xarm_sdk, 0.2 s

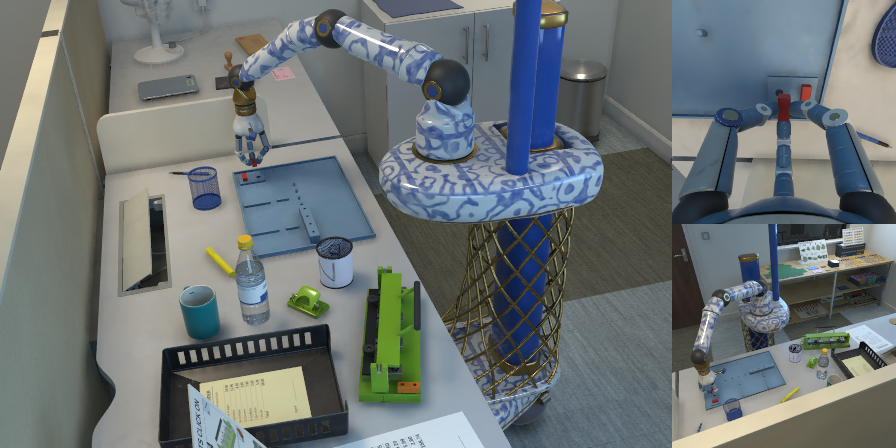R 493 -423 72, -1 1 -100, 88 -47 -1, 13, tips 0 -15 146, 12 7 146, -13 7 146. Base. Camera 626 1585 1106, -15 -83 -54, -97 22 -6
arm.set_servo_cartesian([493.3, -423.0, 71.9, -179.5, -0.1, 61.8])
arm.set_gripper_position(80)
arm.move_thumb(0.0, -14.8, 146.0)
arm.move_index(12.5, 7.4, 146.1)
arm.move_middle(-12.9, 7.1, 145.6)
base.move(0.0, 0.0, 0.0)

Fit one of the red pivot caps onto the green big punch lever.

arm.set_servo_cartesian([494.9, -421.8, 72.3, -179.4, 0.1, 61.8])
arm.set_gripper_position(1)
arm.move_thumb(0.0, -8.0, 143.0)
arm.move_index(4.4, 1.6, 141.9)
arm.move_middle(-5.7, 2.5, 141.6)
base.move(20.8, 11.9, 0.0)
